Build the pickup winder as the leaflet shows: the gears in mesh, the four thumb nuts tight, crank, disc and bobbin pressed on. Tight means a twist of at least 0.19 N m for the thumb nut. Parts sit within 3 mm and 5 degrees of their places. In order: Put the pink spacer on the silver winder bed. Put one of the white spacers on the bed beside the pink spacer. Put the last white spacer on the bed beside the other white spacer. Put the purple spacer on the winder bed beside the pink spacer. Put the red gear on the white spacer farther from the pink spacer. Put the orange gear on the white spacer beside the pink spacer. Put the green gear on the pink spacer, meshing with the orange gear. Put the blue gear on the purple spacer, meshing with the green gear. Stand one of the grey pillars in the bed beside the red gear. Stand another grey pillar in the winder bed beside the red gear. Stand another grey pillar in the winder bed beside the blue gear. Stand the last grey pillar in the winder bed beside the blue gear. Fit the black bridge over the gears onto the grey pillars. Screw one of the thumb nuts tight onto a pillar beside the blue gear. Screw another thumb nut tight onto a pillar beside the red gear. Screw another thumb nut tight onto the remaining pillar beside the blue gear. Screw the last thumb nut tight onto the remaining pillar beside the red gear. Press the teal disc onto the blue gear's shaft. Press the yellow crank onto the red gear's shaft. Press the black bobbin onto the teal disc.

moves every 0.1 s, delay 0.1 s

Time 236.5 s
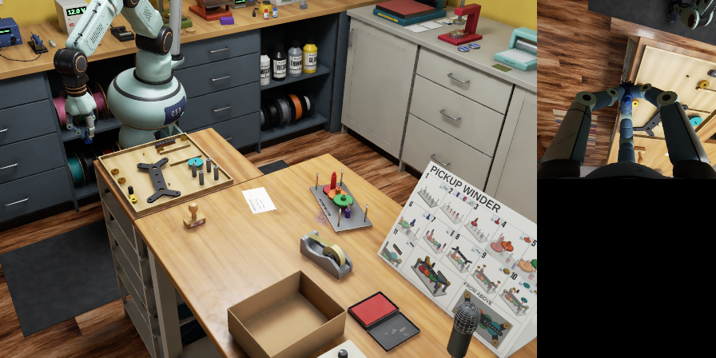C534 R356717635500600501597499526008t500489646i512507646m490505645e382621710

B505509500
B508514500
Rt501511494m514495492 B510518500
B512521500
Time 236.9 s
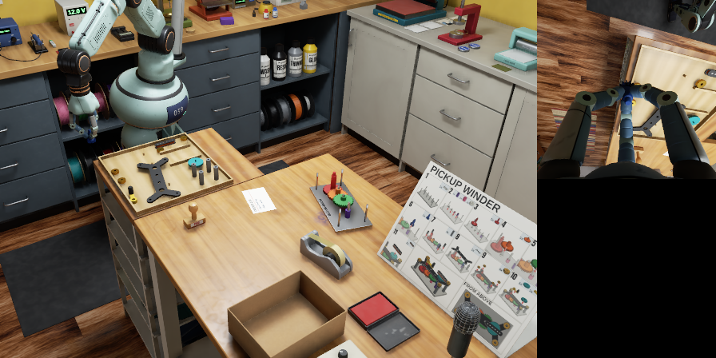C534 R359718637501600501597499526008t500489646i512507646m490505645e386622712

B514525500
B516528501
B517531501
B519534500
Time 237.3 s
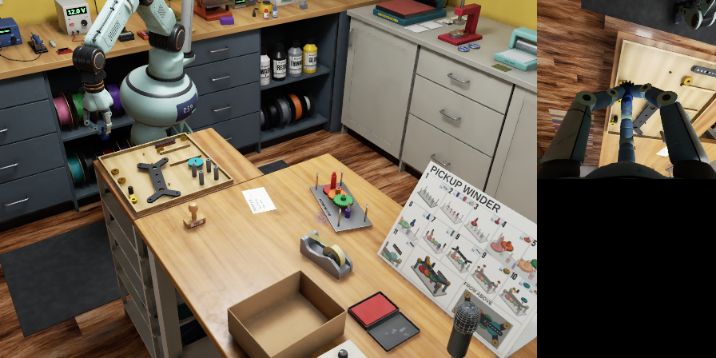C534 R371718644501600501597499526008t500489646i512507646m491506645e399622720

B520536500
B521537500
R500500500 B521538501
B521537501
